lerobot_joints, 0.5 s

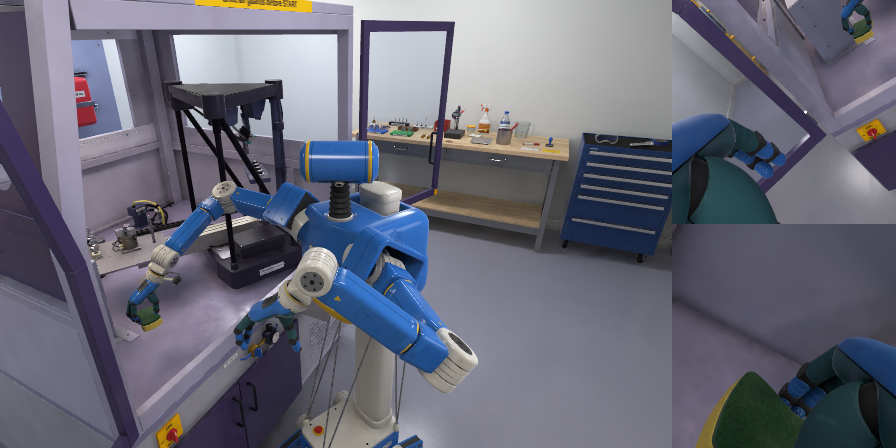R joints 47 88 -67 100 -114 33 -144, 579 -422 179, 0 -1 -100, 100 4 0, 37, tips 16 18 125, 21 71 126, 4 71 126. L joints 36 80 5 118 105 -90 1, 448 278 485, 0 0 -100, -70 72 0, 96, tips 15 9 124, 21 -103 125, 4 -102 125. Torso joints 629. Base. Camera 738 895 1075, -54 -72 -43, -80 60 -1
{"right_j1.pos": 46.6, "right_j2.pos": 87.6, "right_j3.pos": -67.1, "right_j4.pos": 99.5, "right_j5.pos": -113.9, "right_j6.pos": 33.4, "right_j7.pos": -143.8, "right_grip.pos": 39, "right_thumb_x.pos": 15.7, "right_thumb_y.pos": 18.4, "right_thumb_z.pos": 124.9, "right_index_x.pos": 20.7, "right_index_y.pos": 70.7, "right_index_z.pos": 125.7, "right_middle_x.pos": 4.3, "right_middle_y.pos": 70.7, "right_middle_z.pos": 126.1, "left_j1.pos": 35.6, "left_j2.pos": 80.0, "left_j3.pos": 5.4, "left_j4.pos": 117.9, "left_j5.pos": 104.9, "left_j6.pos": -89.8, "left_j7.pos": 0.6, "left_grip.pos": 100, "left_thumb_x.pos": 15.1, "left_thumb_y.pos": 8.8, "left_thumb_z.pos": 124.1, "left_index_x.pos": 21.5, "left_index_y.pos": -102.6, "left_index_z.pos": 124.9, "left_middle_x.pos": 3.7, "left_middle_y.pos": -102.2, "left_middle_z.pos": 125.0, "t1.pos": 628.8, "forward.pos": 0.0, "left.pos": 0.0, "turn_left.pos": 0.0}

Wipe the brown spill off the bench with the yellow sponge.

{"right_j1.pos": 53.9, "right_j2.pos": 93.5, "right_j3.pos": -60.8, "right_j4.pos": 117.6, "right_j5.pos": -114.3, "right_j6.pos": 49.8, "right_j7.pos": -131.1, "right_grip.pos": 24, "right_thumb_x.pos": 15.6, "right_thumb_y.pos": 26.3, "right_thumb_z.pos": 123.9, "right_index_x.pos": 20.7, "right_index_y.pos": 67.2, "right_index_z.pos": 125.5, "right_middle_x.pos": 4.4, "right_middle_y.pos": 66.2, "right_middle_z.pos": 124.8, "left_j1.pos": 35.5, "left_j2.pos": 79.9, "left_j3.pos": 5.5, "left_j4.pos": 117.9, "left_j5.pos": 104.9, "left_j6.pos": -89.8, "left_j7.pos": 0.6, "left_grip.pos": 100, "left_thumb_x.pos": 15.1, "left_thumb_y.pos": 8.2, "left_thumb_z.pos": 124.7, "left_index_x.pos": 21.4, "left_index_y.pos": -102.6, "left_index_z.pos": 124.9, "left_middle_x.pos": 3.8, "left_middle_y.pos": -102.4, "left_middle_z.pos": 125.0, "t1.pos": 628.8, "forward.pos": 0.0, "left.pos": 0.0, "turn_left.pos": 0.0}
